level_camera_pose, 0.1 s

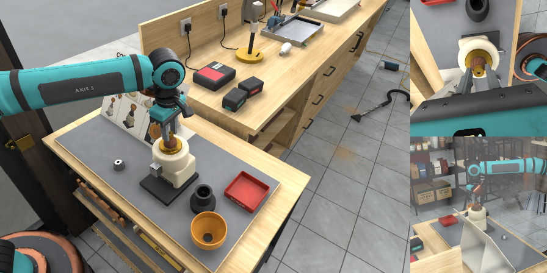R -86 565 605, 0 100 0, -53 0 -85, 30. Camera 807, 3 69 73, 100 -4 0
R479641401500600500447500415030

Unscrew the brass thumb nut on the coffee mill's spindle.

R479641401500600500410500456030
